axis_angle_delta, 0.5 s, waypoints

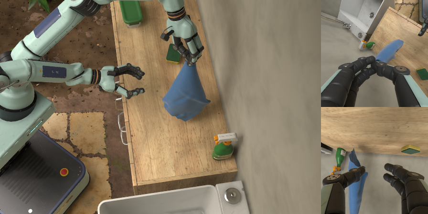R 431 532 992, 67 62 -41, -68 73 -2, 50, tips 0 -37 176, 15 36 178, -15 36 178. L 623 597 1277, 44 -11 -89, -89 6 -45, 0, tips 0 1 172, 15 -7 177, -15 -2 175. Camera 1002 -119 2509, -25 36 -90, 81 59 1

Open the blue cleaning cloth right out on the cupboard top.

right position: 0.8 -0.4 0.2; rotation: 0.78 -0.62 -0.03 0.5; gripper: 5.1; thumb: 0.0 0.0 0.1; index: 0.0 0.0 0.0; middle: 0.0 0.0 0.0
left position: 0.1 -1.0 0.0; rotation: -0.45 0.17 0.88 4.1; thumb: 0.0 -1.8 -1.1; index: 0.0 1.9 -1.0; middle: 0.0 1.5 -0.8
